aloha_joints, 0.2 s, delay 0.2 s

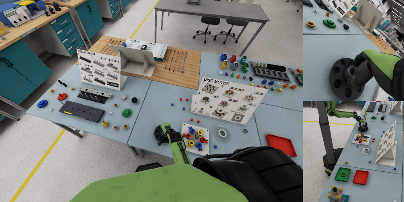R joints -17 -1 96 -42 -2, 373 -147 42, 0 0 -100, 100 2 0, 34, tips 15 22 124, 24 71 125, 6 71 125, -10 42 57. Torso joints 913. Base. Head -10 56. Camera 121 -13 856, 55 -10 -83, -18 -98 0
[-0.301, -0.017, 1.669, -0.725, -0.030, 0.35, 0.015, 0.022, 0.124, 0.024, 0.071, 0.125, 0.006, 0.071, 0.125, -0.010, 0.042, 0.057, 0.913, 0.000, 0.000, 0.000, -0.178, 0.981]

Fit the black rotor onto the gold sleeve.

[-0.370, 0.068, 1.868, -0.852, 0.115, 0.20, 0.018, 0.050, 0.115, 0.022, 0.056, 0.121, 0.006, 0.058, 0.121, -0.010, 0.042, 0.056, 0.914, 0.000, 0.000, 0.000, -0.178, 0.981]
